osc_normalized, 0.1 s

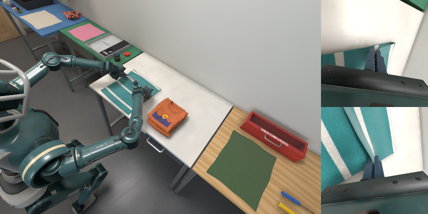R 711 -138 829, 65 16 -75, 76 -10 64, 3. L 727 132 830, 64 6 -76, 76 -16 63, 4. Base. Camera 128 -620 1690, 51 33 -80, 63 -77 9

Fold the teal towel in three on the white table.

[0.000, 0.000, 0.000, 0.000, 0.000, 0.000, 1.00, 0.000, 0.000, 0.000, 0.000, 0.000, 0.000, 1.00, 0.000, 0.000, 0.000]
